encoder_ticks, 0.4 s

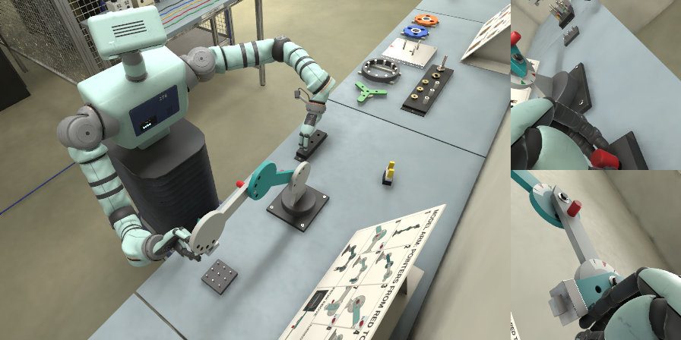R joints 38 12 19 101 -92 31 68, 660 -250 169, 99 11 0, -5 43 90, 3, tips 12 32 104, 17 47 105, 4 47 105. L joints 71 80 -50 93 137 -77 -23, 554 283 48, 0 0 -100, -36 93 0, 16, tips 13 -26 105, 18 -55 105, 4 -53 105. Torso joints 155. Base. Camera 1019 -381 831, -49 45 -75, 72 69 -6
2485,2183,2263,3202,1005,2401,2826,3,12,32,104,17,47,105,4,47,105,2852,2957,1485,3102,3607,1177,1787,16,13,-26,105,18,-55,105,4,-53,105,155,0,0,2048

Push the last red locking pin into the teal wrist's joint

2480,2184,2251,3205,1019,2380,2831,3,12,32,104,18,49,106,4,46,105,2852,2957,1485,3102,3608,1176,1787,0,13,-30,103,18,-50,105,4,-50,105,155,0,0,2048
